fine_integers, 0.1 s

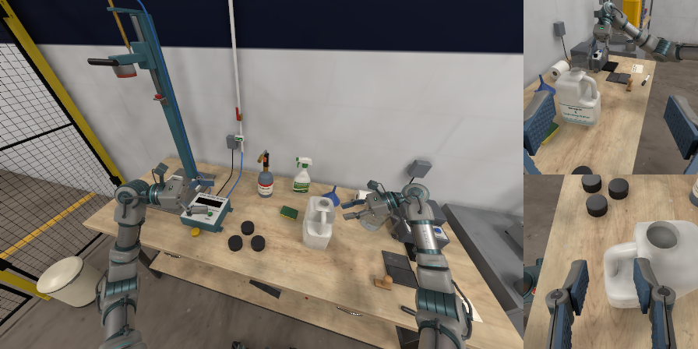R 550 -289 1175, 9 81 -58, 99 -11 0, 43. L 435 186 1344, 13 -99 -9, -99 -12 -4, 96. Base. Camera 84 7 1720, 77 6 -63, 8 -100 0
55020,-28861,117533,-17603,-15695,-9018,4275,43457,18615,134358,13522,-12356,12823,9600,0,0,0

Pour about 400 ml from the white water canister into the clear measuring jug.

54889,-28159,114330,-17921,-15753,-8817,4278,43469,18609,134360,13523,-12367,12826,9600,0,0,0
